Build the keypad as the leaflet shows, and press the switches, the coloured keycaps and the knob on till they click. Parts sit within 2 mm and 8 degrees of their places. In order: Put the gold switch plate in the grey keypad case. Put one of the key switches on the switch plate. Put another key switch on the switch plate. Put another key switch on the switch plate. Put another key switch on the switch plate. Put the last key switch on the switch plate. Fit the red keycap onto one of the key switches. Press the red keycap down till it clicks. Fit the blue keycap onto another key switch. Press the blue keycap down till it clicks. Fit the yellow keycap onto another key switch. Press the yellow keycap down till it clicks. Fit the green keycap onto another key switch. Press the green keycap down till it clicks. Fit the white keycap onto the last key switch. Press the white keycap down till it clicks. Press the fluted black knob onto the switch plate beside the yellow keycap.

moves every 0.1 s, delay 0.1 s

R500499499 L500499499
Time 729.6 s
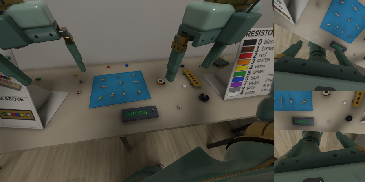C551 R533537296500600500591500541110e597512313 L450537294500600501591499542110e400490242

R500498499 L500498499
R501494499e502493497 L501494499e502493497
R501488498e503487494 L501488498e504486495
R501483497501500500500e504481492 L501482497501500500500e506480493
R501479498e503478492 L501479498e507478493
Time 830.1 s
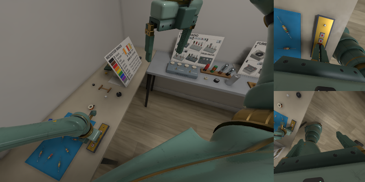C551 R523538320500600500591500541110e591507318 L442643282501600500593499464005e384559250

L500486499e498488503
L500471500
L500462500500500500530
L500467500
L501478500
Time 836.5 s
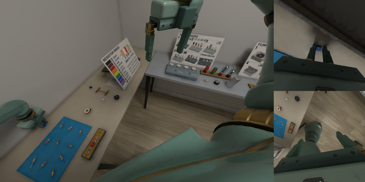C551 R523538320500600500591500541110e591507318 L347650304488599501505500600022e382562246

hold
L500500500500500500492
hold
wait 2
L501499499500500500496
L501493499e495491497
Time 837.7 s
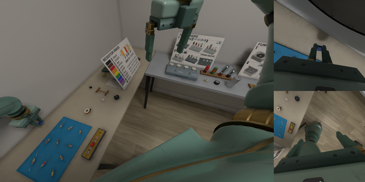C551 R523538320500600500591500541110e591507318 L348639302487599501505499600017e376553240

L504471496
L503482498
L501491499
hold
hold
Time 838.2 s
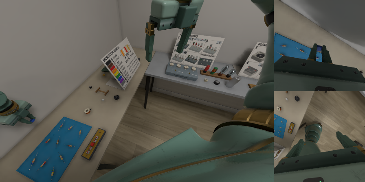C551 R523538320500600500591500541110e591507318 L350626301487599501505500600017e372545234

hold
L500507501
L499515502
L498522503
L496527503
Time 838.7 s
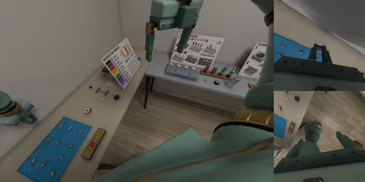C551 R523538320500600500591500541110e591507318 L350630301488599501505500600017e373547236

L496529503e510515513
L497529504
L497527504
L497524503
L498517501
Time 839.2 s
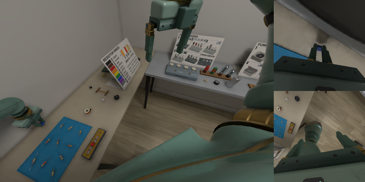C551 R523538320500600500591500541110e591507318 L348646303488599501505500600017e379557243

L499511500501500500515
L500505500501500500506
hold
hold
hold
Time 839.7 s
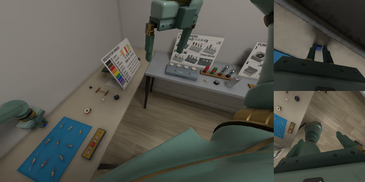C551 R523538320500600500591500541110e591507318 L347650304488599502505499600023e382561245

L500501500
L500502499
hold
hold
L500501500500500500491
L500500500
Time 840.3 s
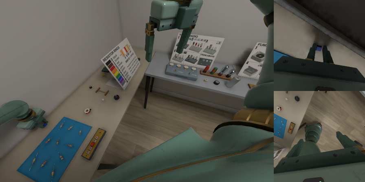C551 R523538320500600500591500541110e591507318 L347651304488599502505499600023e382562245

hold
hold
L500499500500500500496
L500492500
L501483499
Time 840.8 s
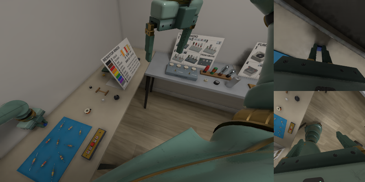C551 R523538320500600500591500541110e591507318 L347651304488599501505499600017e382562246

L502471497
L504461495
L505458494
L505461494e488474485
L503471495
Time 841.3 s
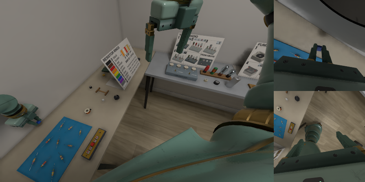C551 R523538320500600500591500541110e591507318 L349635302487599502505499600017e375551238

L502482497
L501491499
hold
hold
hold
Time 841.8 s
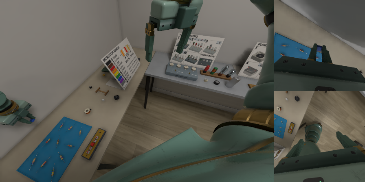C551 R523538320500600500591500541110e591507318 L350626301488599501505499600017e372545235

L506500498500503500500
L513500496500507500500
L524501494500514500500
L535503492500521500500
L546504489500527500500
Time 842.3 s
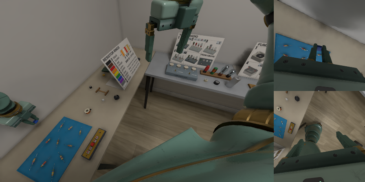C551 R523538320500600500591500541110e591507318 L357626299488599503520499598017e371545232

L553504487500531500500
L556504486499533500500
L557504486499534499500
L558505486499534499500e500501500
L558505486499534499500e501502505
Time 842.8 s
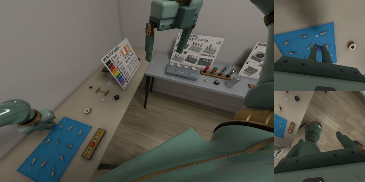C551 R523538320500600499591500541110e591507318 L386629293491599510572500570017e369545225

L557504487500534499500e503504508
L556503487500534499500
L556502487500534500500
L556503488500534500500
L553504489499532500500
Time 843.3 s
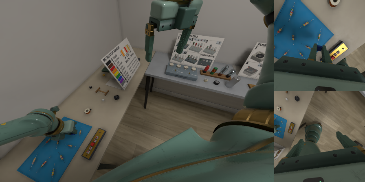C551 R523539320500600500591500541110e591507318 L417631286498599513599500513017e371548230

L549506489499529500500
L540510490500524499500
L531512492500518499500
L519512494500511499500
L510510496500506500500
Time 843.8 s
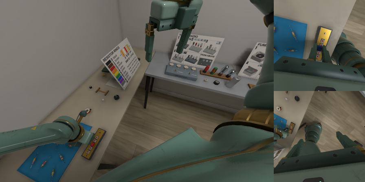C551 R523538320500600500591500541110e591507318 L439636281504599511595499468017e377554242

L504506499
hold
L500500500
hold
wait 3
L500505499
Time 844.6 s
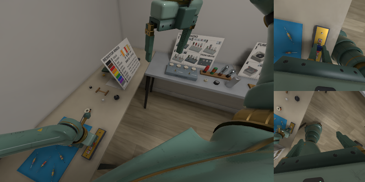C551 R523538320500600500591500541110e591507318 L441638280505599511594499465017e379556243

L500510499
L500511500
L500510500
L500507500
L500504499
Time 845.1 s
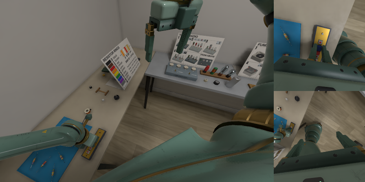C551 R523538320500600500591500541110e591507318 L440643280505599511594499465017e379559243

L500502499
hold
L500501500
hold
L501501500
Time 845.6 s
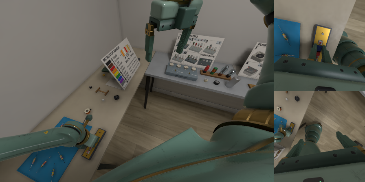C551 R523538320500600500591500541110e591507318 L440644280505599511594499465017e380560243

L500501500
L500501500
hold
hold
L500500500500500500514
L501500500501500500507
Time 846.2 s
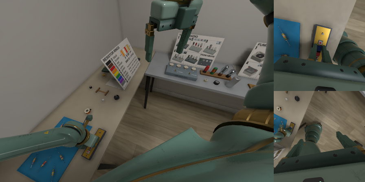C551 R523538320500600500591500541110e591507318 L440645280505599511594499465017e380560243

hold
hold
L499498498499500500500
L498494496498500500500
L499492496496500501500
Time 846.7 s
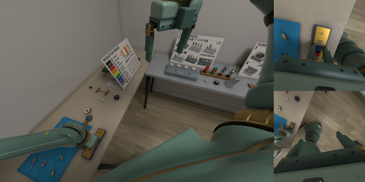C551 R523538320500600500591500541110e591507318 L441645280505599511594500465024e380560243

L500492498495500502500
L500494499494500503500
L500497500494500503500
L500500500495500502483
L499503499
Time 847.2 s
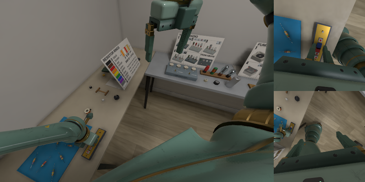C551 R523538320500600500591500541110e591507318 L440641279501600502594500465024e381557247

L500505499
L501506499
L500505500
L500505500
hold
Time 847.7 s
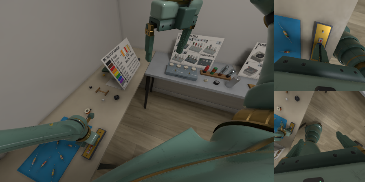C551 R523538320500600500591500541110e591507318 L440643279500600500594500465004e382558248

hold
hold
L500497500e499496501
L498489499501500499500e495490499
L488478494501499499500e487483487
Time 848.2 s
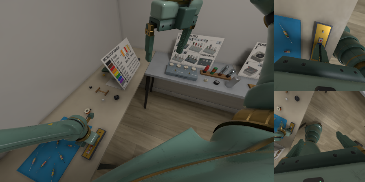C551 R523538320500600500591500541110e591507318 L440641279500600500594500465004e382557248

L476474487501497500530
L461480480502496500500
L451489474502495499500
L446495472502494499500
L446499472501493500500
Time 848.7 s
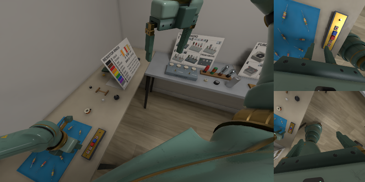C551 R523538320500600500591500541110e591507318 L421632270502600504596499472034e371548229

L446501472501493500500
L446501472502494500500
L446500471502494500500
L446500471501494500500
L447500471501494500500
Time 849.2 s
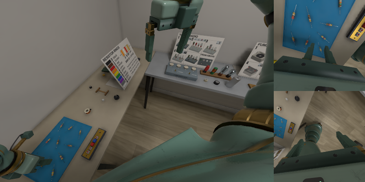C551 R523538320500600500591500541110e591507318 L392632254502600507599499483034e368543193

L447499471502494500500
L447499472502494501500
L446499472502493501500
L446499472502493500500e510498479
L446499472502494500500e508500484
